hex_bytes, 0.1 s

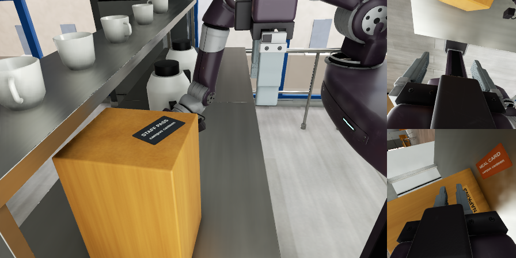R -131 416 568, -64 51 -57, 39 86 34, 22. L 99 153 386, 0 100 0, 12 0 99, 94. Camera 546, -2 52 86, 100 4 0

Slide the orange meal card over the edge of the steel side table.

85E8C58847E485D839C35800800800800800800000
